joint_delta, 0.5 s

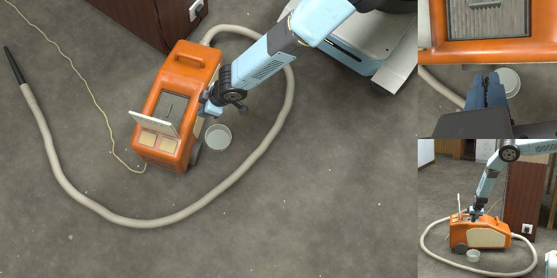R joints -3 98 -25 65 65 5 10, 888 -217 309, 27 -31 -91, -88 -46 -11, 7. Camera 1214 99 1502, -21 -20 -96, -60 80 -3

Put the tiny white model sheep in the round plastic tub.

R654593761401320340455498
